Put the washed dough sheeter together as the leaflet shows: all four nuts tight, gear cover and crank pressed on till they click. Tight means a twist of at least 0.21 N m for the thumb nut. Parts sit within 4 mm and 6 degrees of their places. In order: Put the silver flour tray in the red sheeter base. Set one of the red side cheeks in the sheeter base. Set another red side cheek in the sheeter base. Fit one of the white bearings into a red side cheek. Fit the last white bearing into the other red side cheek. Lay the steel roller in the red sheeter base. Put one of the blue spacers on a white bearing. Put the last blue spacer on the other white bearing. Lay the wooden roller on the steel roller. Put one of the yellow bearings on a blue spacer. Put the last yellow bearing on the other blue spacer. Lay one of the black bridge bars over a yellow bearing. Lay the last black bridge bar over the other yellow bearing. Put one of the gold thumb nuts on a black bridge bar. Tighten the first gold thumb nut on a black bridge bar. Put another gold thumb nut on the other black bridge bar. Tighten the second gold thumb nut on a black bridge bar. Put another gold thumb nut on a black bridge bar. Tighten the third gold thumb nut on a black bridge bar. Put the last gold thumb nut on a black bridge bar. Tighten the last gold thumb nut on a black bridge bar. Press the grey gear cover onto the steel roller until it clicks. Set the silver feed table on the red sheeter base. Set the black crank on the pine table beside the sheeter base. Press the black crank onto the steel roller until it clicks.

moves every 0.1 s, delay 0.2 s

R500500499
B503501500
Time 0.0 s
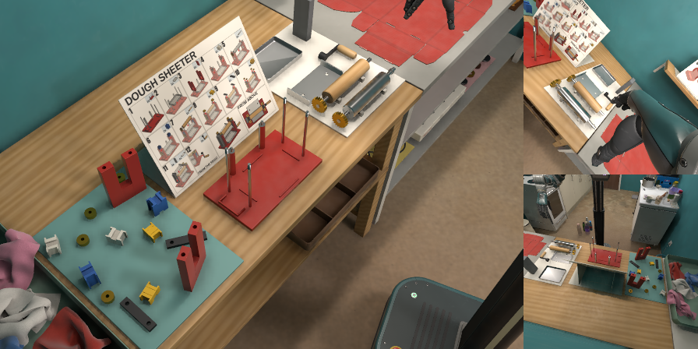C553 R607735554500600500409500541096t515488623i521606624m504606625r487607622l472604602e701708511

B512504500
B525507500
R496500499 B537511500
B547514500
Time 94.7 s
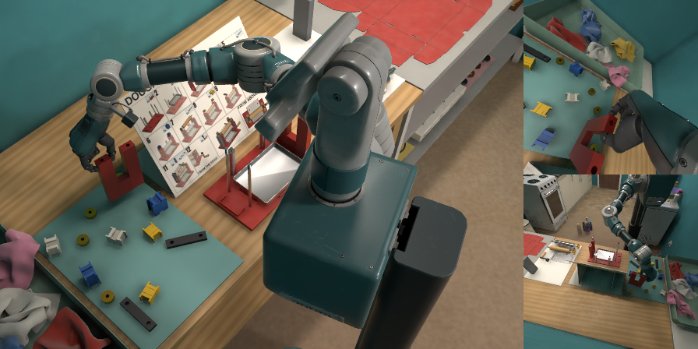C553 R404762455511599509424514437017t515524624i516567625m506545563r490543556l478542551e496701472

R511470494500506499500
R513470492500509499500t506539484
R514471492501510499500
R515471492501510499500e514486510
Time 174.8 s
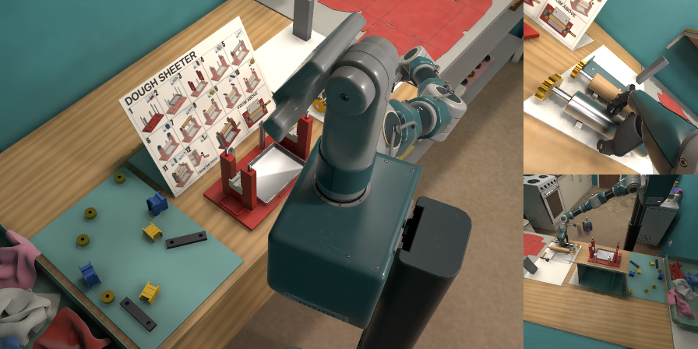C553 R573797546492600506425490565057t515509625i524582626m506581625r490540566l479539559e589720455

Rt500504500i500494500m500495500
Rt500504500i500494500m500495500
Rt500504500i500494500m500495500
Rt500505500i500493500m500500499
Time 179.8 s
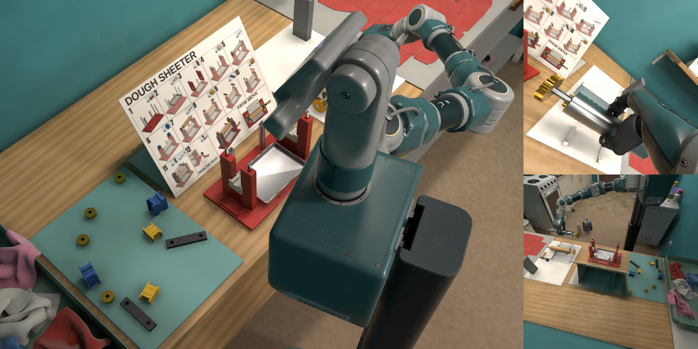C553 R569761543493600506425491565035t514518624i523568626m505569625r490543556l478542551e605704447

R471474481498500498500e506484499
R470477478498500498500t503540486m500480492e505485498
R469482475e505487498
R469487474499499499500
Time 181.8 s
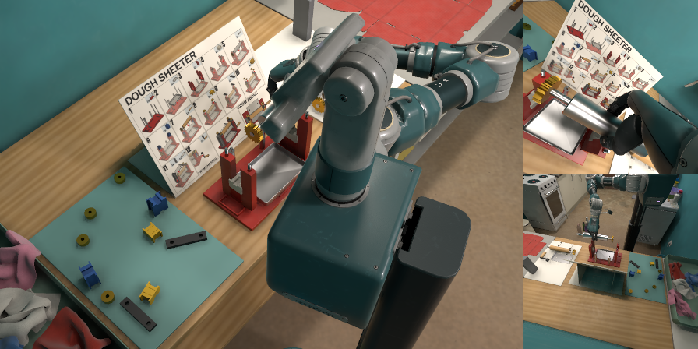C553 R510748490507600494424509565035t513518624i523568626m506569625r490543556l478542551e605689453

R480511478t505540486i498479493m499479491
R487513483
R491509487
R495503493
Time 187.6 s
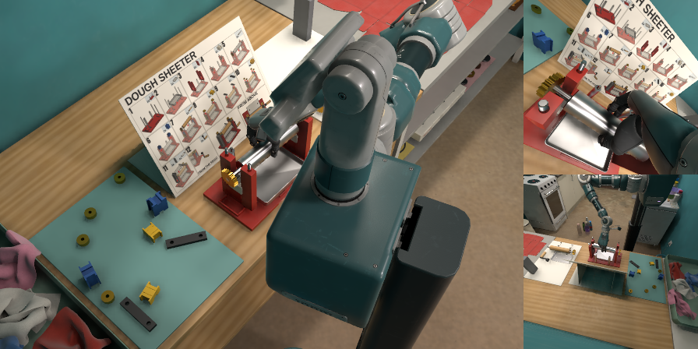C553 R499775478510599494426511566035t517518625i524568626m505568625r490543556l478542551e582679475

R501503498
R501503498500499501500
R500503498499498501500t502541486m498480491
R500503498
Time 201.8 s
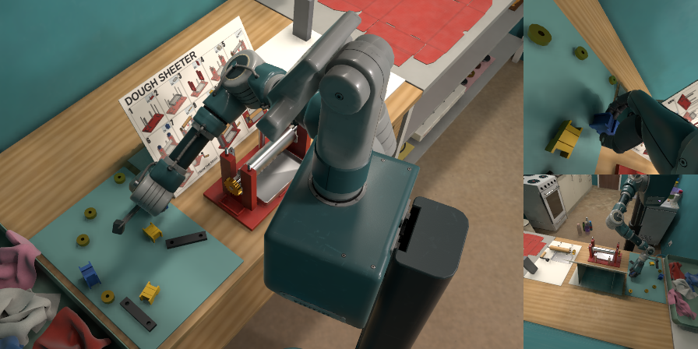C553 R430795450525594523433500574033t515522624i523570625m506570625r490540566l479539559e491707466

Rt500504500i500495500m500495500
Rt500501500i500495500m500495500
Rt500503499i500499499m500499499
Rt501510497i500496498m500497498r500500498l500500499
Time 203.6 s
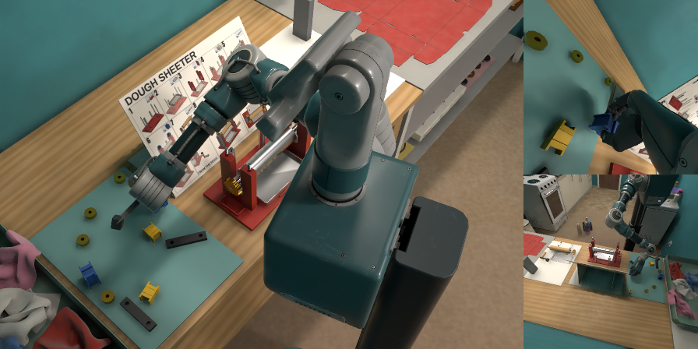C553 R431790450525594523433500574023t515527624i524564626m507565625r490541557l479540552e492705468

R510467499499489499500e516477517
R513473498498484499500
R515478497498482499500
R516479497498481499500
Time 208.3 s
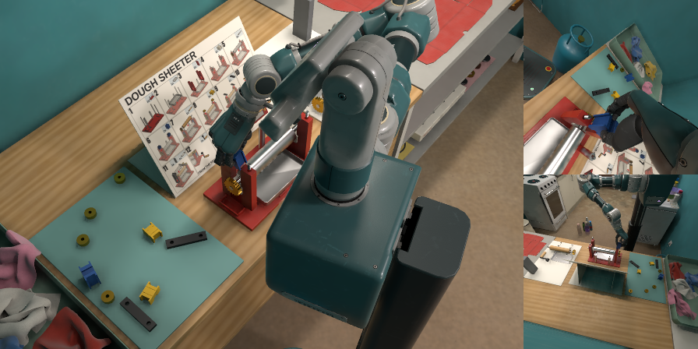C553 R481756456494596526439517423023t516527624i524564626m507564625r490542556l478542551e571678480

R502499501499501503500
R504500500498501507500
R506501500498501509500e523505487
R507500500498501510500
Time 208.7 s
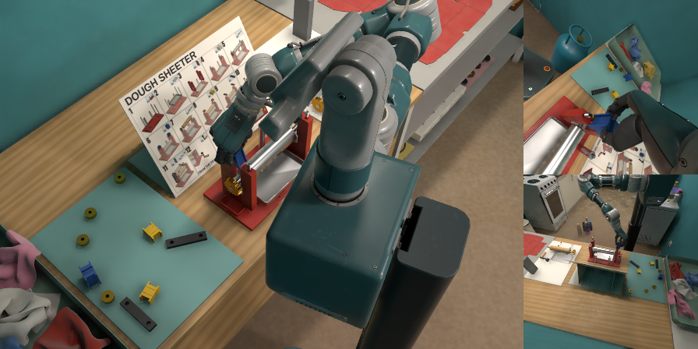C553 R482756457492596525438515423023t516527624i523564625m507564625r490543556l478542551e572678480

R505500499498501509500
R505501499498500508500
R504502499498500507500
R503501500498500507500
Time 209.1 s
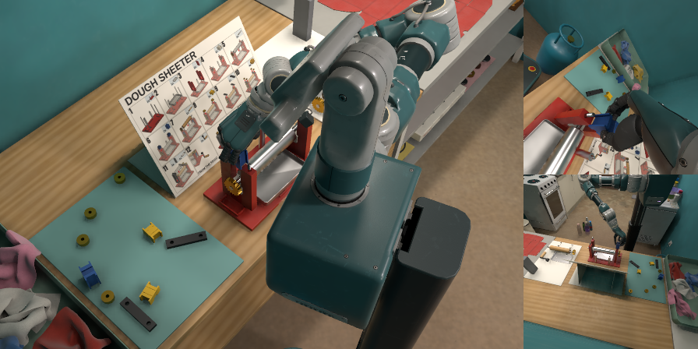C553 R483756457480595522436504423023t516527624i523564625m507564625r490543556l478542551e581680475

R502502499499500505500
R501503499
R500505498
R500505498500500500500
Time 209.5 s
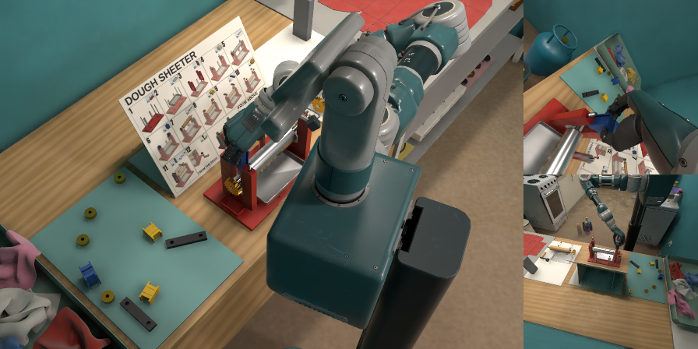C553 R484756457472594520436497423023t516527624i523564625m507564625r490543556l478542551e585680473

R500506498
R500505498e496496503
R500504498
hold
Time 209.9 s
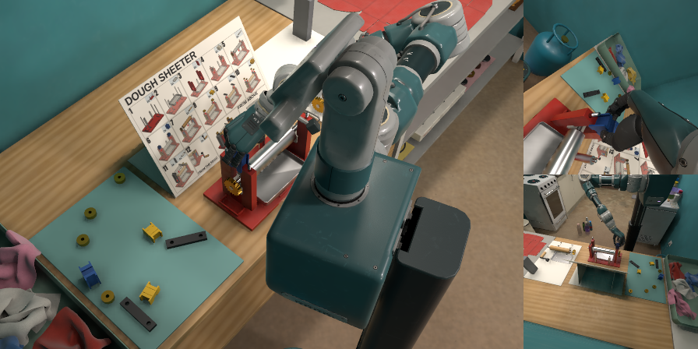C553 R484759457471594520436497423023t516527624i523564625m507564625r490543556l478542551e585680473

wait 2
R500500499
R500502499
R500504499
R500505498
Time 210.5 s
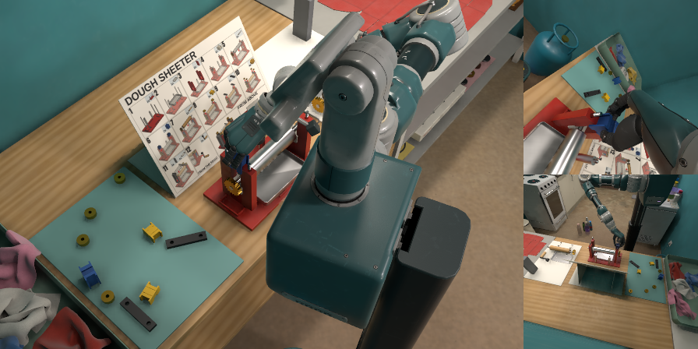C553 R484760457471594520436497423023t516527624i523564625m507564625r490543556l478542551e584679474

R500506498
R500506499
R500506499
R500506498
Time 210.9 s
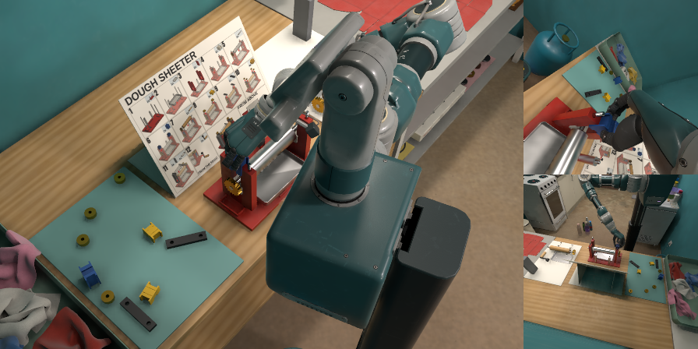C553 R484762457471594520436497423023t516527624i523564625m507564625r490543556l478542551e582679475

R500506498
R500505498501500500500
R500505498
R500506498
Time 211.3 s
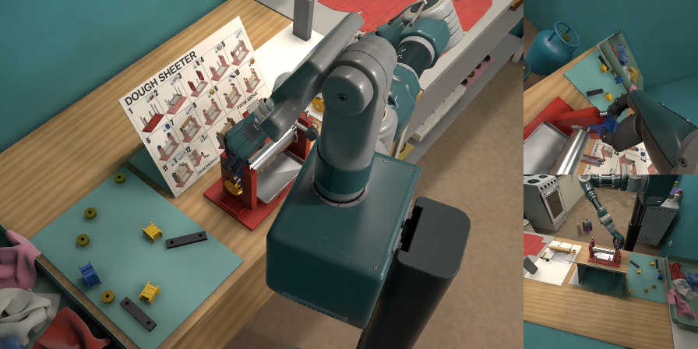C553 R484765457471594520436497423023t516527624i523564625m507564625r490543556l478542551e581679476

R500506499
R500505499i500491497m499493498
R500505498
R500506498
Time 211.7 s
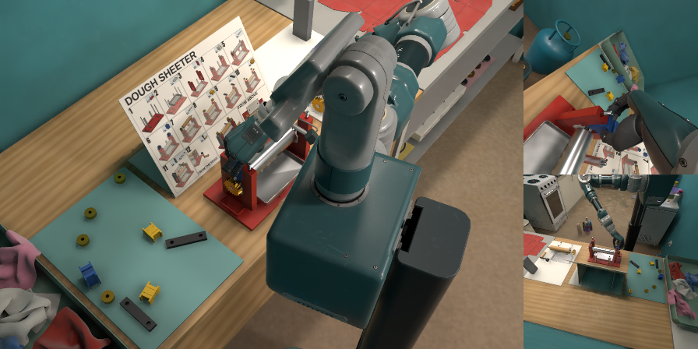C553 R484767457471594520436497423022t516527624i523564625m507564625r490543556l478542551e579679477

R500506498501501500500
R500505498e495497503
R500505498
R500505498
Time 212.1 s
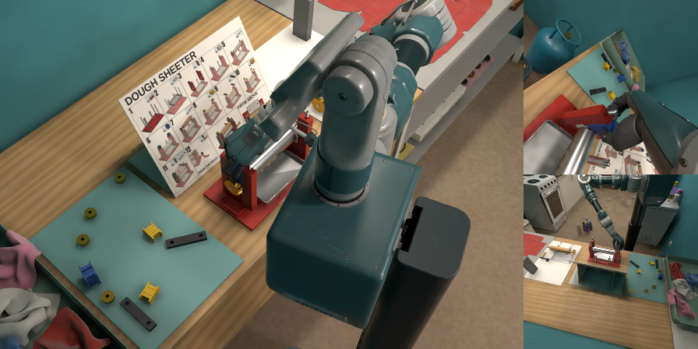C553 R484769457472594521436498423023t516527624i524564625m506565625r490543556l478542551e577679477

R501504498
hold
R501500498
hold
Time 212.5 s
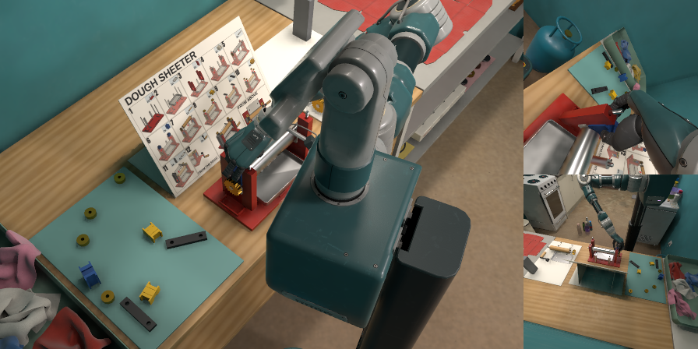C553 R484772457472593521436498424023t516527624i524564625m506565625r490543556l478542551e575678478

hold
Rt501515496i498491498
Rt501507498i499496499m500496499
Rt500499500i501500500m500500501
Ri501501500m500501500
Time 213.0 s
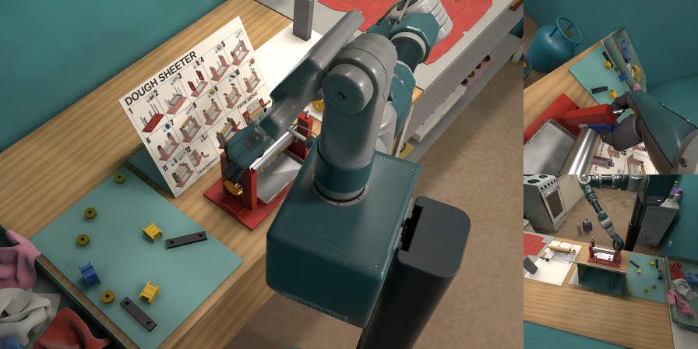C553 R484772457472593521435498424023t516527624i524565625m506565626r490543556l478542551e576678478

Rt500498500i500501499m500502499
Rt500498500i500502500m500502499
Rt500497500i500503500m500503500
Rt500493500i499509500m500508500r500499502l500499501
Rt500494500i499507500r500498506l500498505
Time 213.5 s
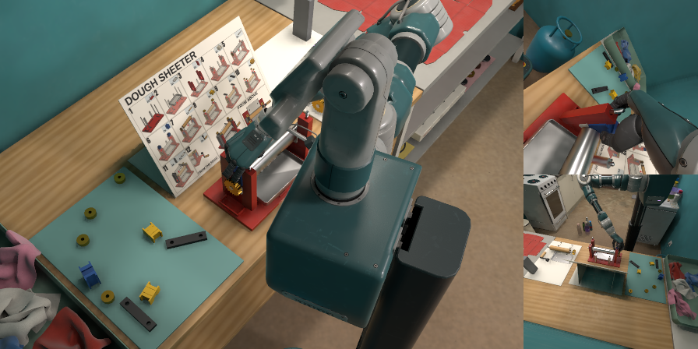C553 R484772457472593521435498424029t516524624i525568625m506568626r490543556l478542551e576678478

Rr500499504l500499504
Rr500499506l501499506
Rr500499505
Rr500499505l501499504
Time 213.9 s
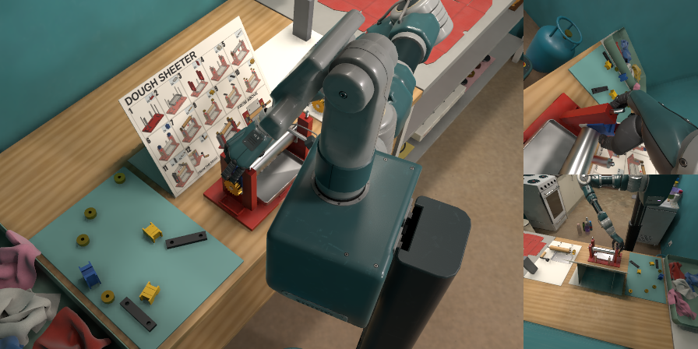C553 R484772457472593521435498424042t515518624i524575625m506576626r490541560l478540555e576678478

Rr500500502
Rr500500501
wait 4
R499500497
hold
hold
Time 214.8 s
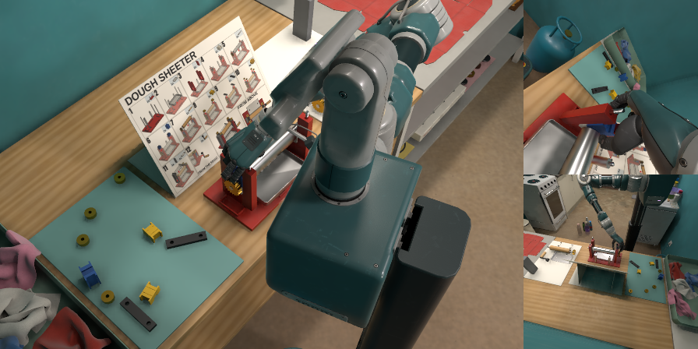C553 R484772457472593521435498424043t515518624i524575625m506576626r490540566l479539560e576678478

R500498497
R500492497
R500484496
R500476497
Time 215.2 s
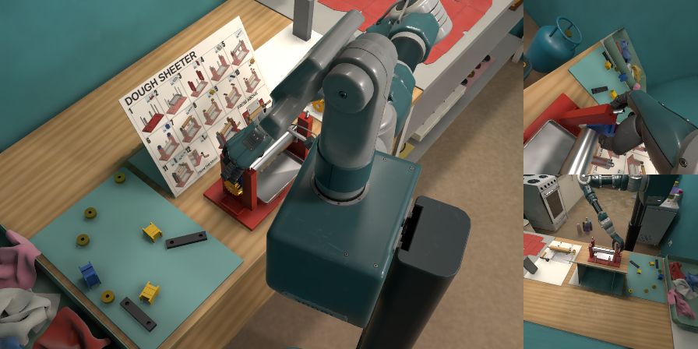C553 R484772457472594521436498424043t515518624i524575625m506576626r490540566l479539560e575678479

R500470497
R500466499
R500467499
R500473499
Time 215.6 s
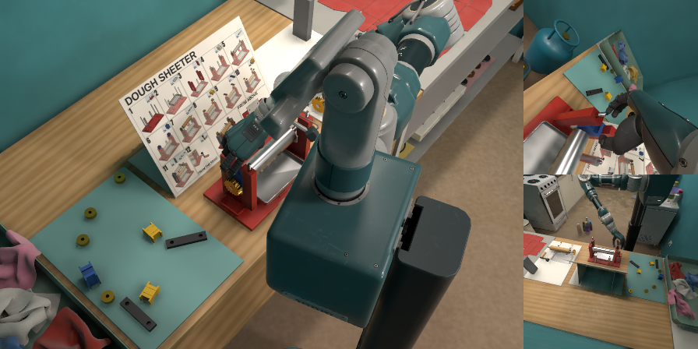C553 R484762457472593522435498424043t515518624i524575625m506576626r490540566l479539560e581678476

R500480498
R500489498
hold
hold
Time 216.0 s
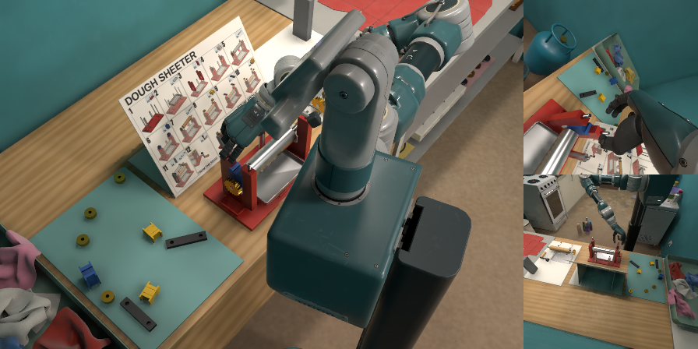C553 R484752457472593522435498424043t515518624i524575625m506576626r490540566l479539560e586677472

hold
hold
hold
R500500499
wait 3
R492498494
R484496489
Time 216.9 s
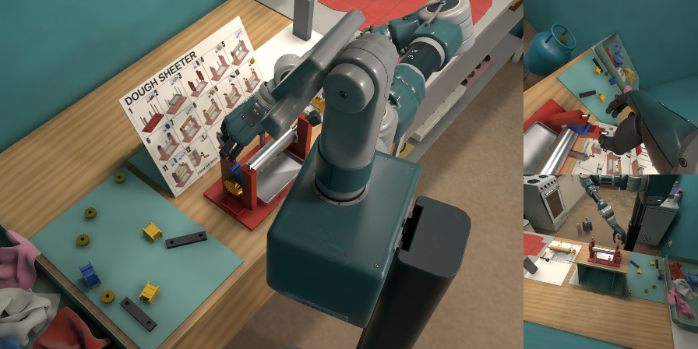C553 R484751457472593521435498424043t515518624i524575625m506576626r490540566l479539560e587677472

R474495483
R469495479
R462496474499501500500
R458497471499503501500
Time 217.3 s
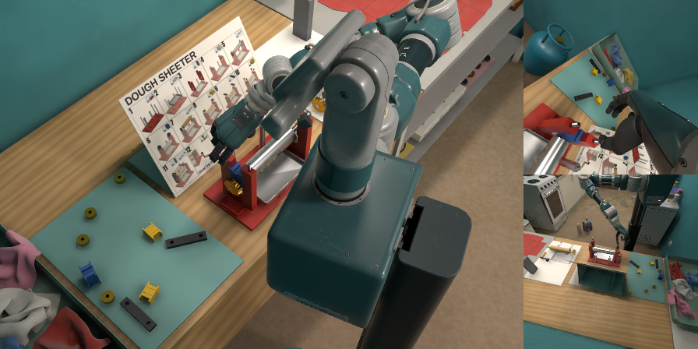C553 R477750453472593521436498424043t515518624i524575625m506576626r490540566l479539560e581677476

R457501471499504501500
R458505472499505502500i500501500
R459507472498506502500
R459507470498506502500m500501500
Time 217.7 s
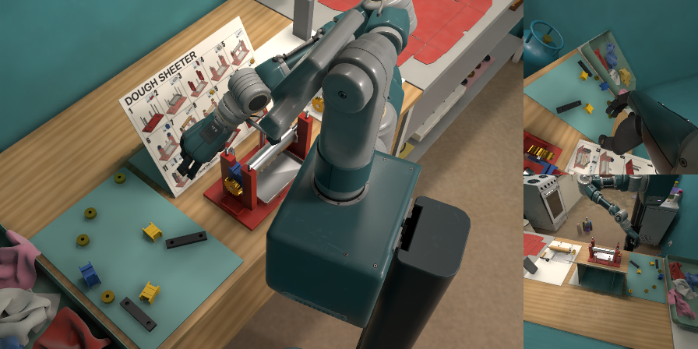C553 R461750442472594521433497426043t515518624i524575625m506576626r490540566l479539560e560678484

R459507470498506502500
R458507470498506502500t500499500i500501500
R459508471498506502500
R459510471499506502500
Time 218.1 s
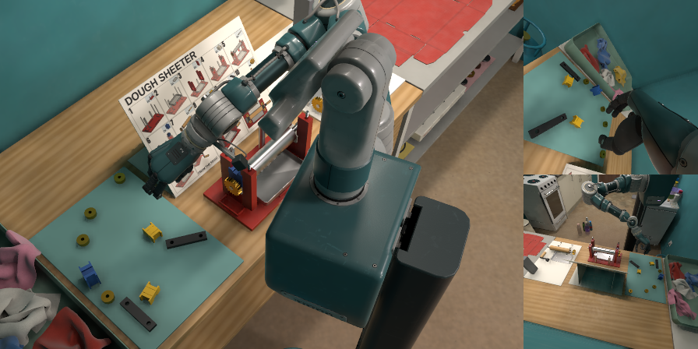C553 R446753432472594521428494431043t515518624i524576625m506576626r490540566l479539560e537683487

R459510471499506502500
R457509471499505502500
R457508472498505502500
R458508473498505502500
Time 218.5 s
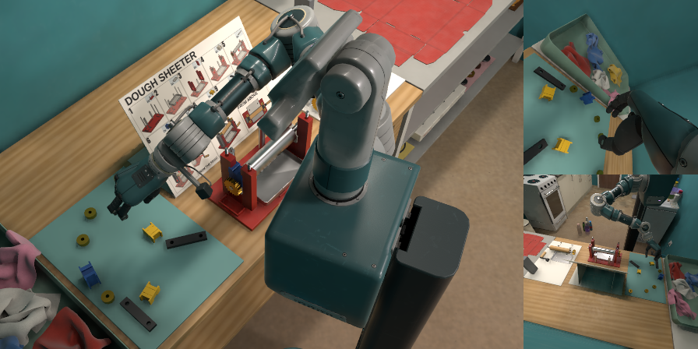C553 R427757419472594521422491438045t515517624i524577625m506577626r490540566l479539560e516692483

R463513474499505502500e463519478
R467520476500504502500e467520477
R472530480e474523476
R475536484500501501500e481524476
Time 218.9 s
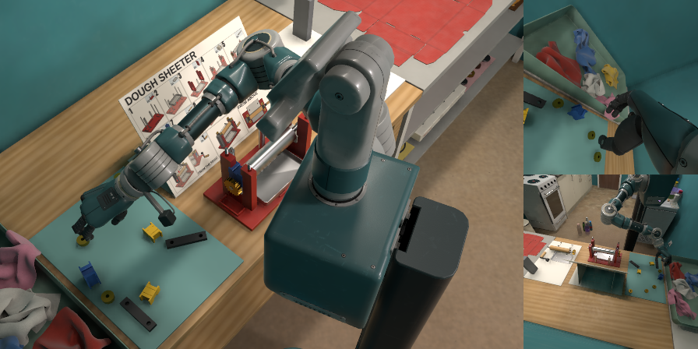C553 R410762408471593521418488444045t515517624i524577625m506577626r490540566l479539560e499700474

R480539487e485524477
R484537488e488523479
R489530490e491518483
R492522493
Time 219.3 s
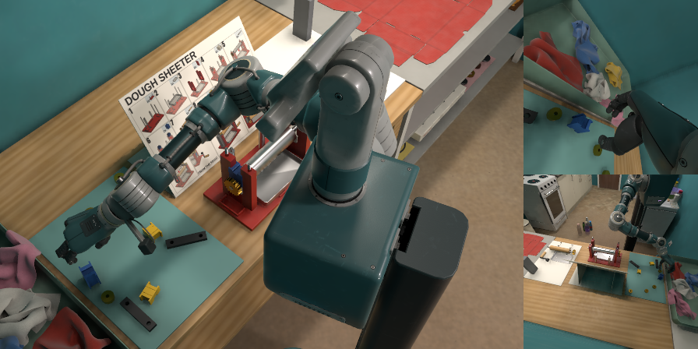C553 R401774403471593521417487445045t515517624i524577625m506577626r490540566l479539560e490709464

R496511496
R499504498
hold
hold
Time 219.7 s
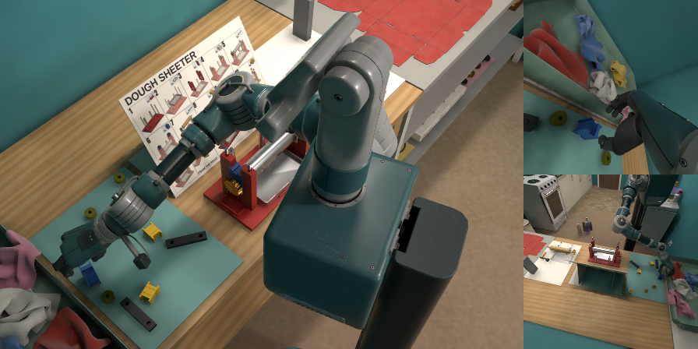C553 R397783400471593521417487445045t515517624i524577625m506577626r490540566l479539560e487715458

hold
R501500499
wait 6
R501499499
hold
hold
hold
R501501499
R501503499
R502505499
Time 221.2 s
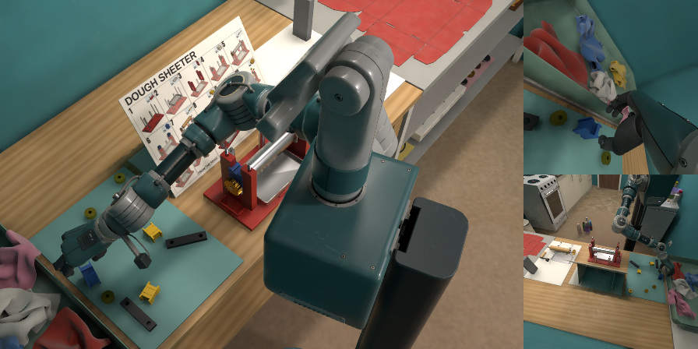C553 R398783400471593521417487445045t515517624i524577625m506577626r490540566l479539560e487715458

R501505499
R501505499
R501506498
R501506498
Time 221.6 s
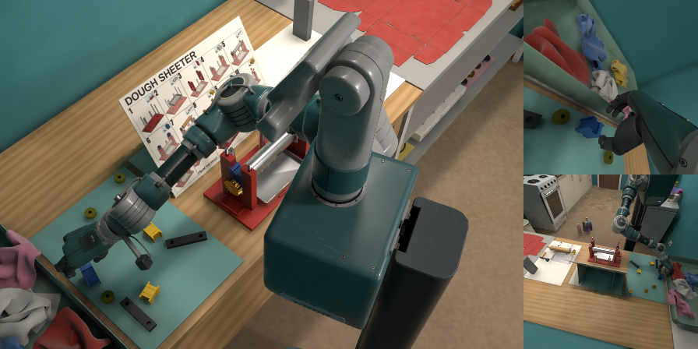C553 R398785400471593521417487445045t515517624i524577625m506577626r490540566l479539560e488716458

R501506498
R501506498
R501506498
R500506498
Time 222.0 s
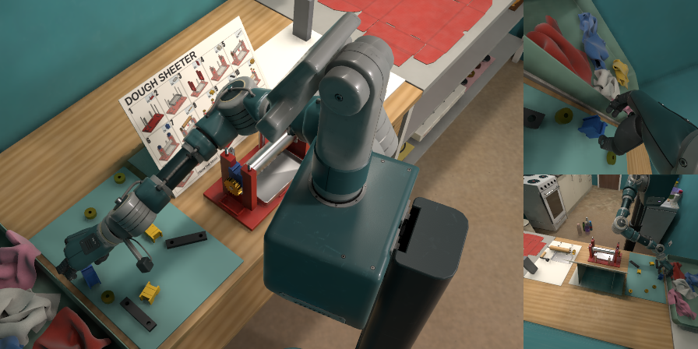C553 R398788400471593521417487445045t515517624i524577625m506577626r490540566l479539560e488717457

R500506499
R501506498
R501506499
R501507499
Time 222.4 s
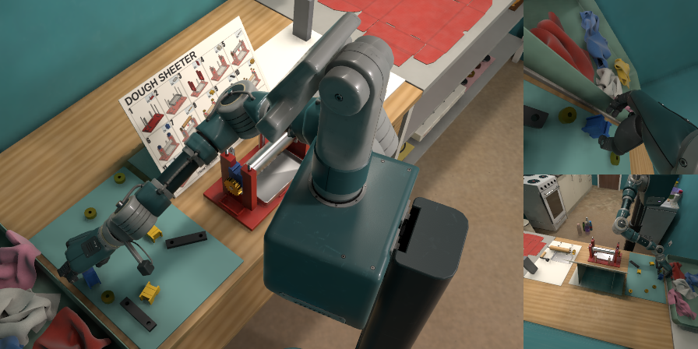C553 R398790400471593521417487445045t515517624i524577625m506577626r490540566l479539560e488719456

R501506499
R501505499
R501505499
R501505499
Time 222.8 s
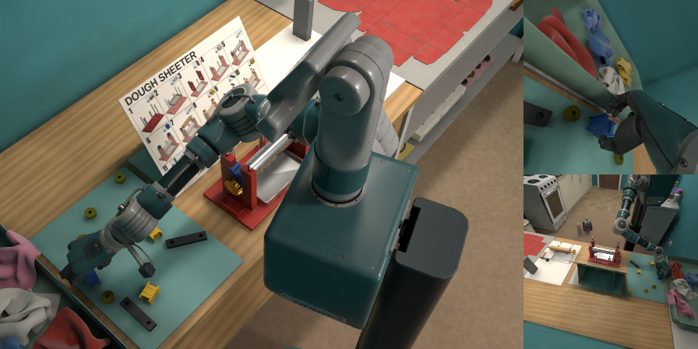C553 R398793400471593521417487445045t515517624i524577625m506577626r490540566l479539560e489720455

hold
hold
hold
Rt500503500i500496500m500496500
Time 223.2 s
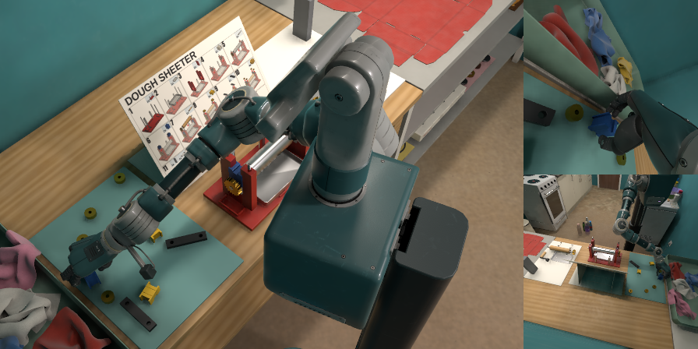C553 R398795400471593521417487445045t515517624i524577625m506577626r490540566l479539560e489722455

Rt500505500i500495500m500494500
Ri500495500
Rt500504500i500495500m500494500
Rt500504500i500495500m500494500
Ri500495500m500494500
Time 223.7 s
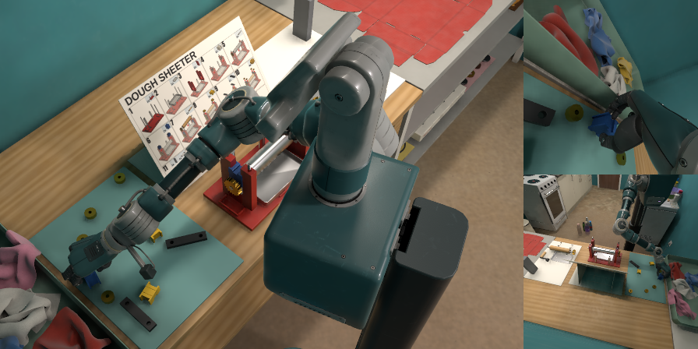C553 R398795400471593521417487445036t515521624i524572625m506571626r490540566l479539560e489722455

Rt499504500i500495500m500494500
Rt499504500i500495500m500494500
Rt500499500i500494500m500500499
Rt500502500i500499500m500497499
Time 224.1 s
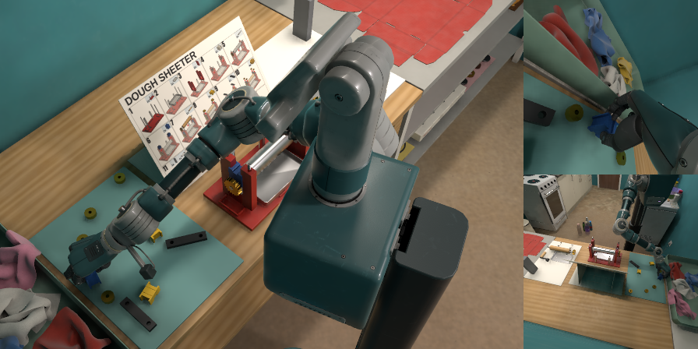C553 R398795400471593521417487445026t515524625i524565626m506565626r490540566l479539560e489722455

Rt501510498i499497499m500494498r500500499l500500499
Rt502517496i499495498m500492497r500500497l500500497
Rt502520494i499492497m500491496
Rr500500497l501500497
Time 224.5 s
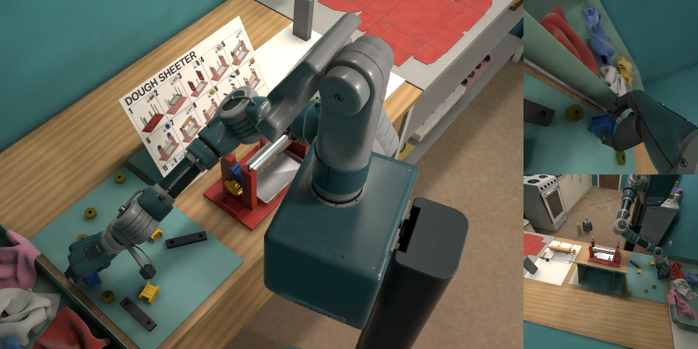C553 R398795400471593521417487445024t515524625i524563626m506563626r490540565l479539559e489722455

R500494499t501519495m499490496r500500497l501501497
R500485500
R501474500r500500497l500500498
R504465499l500500498e498479514
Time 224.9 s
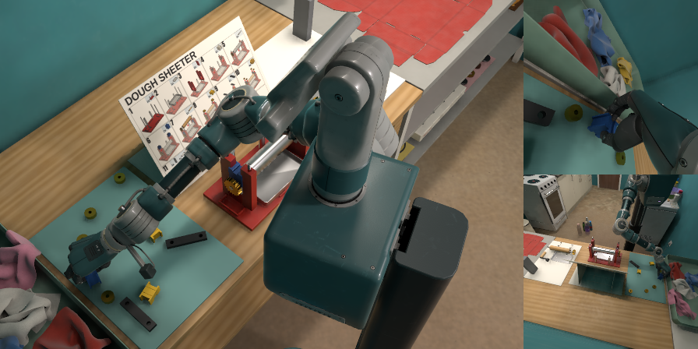C553 R398793400471593521417487445023t515526624i524563625m507563626r490540561l479540555e489721455

R509460503500499500500r500501497l500500498e502474519
R516460510500498499500e508471524
R524464517500498498500e517471528
R531469523500497497500r499501499l500501499e524471530
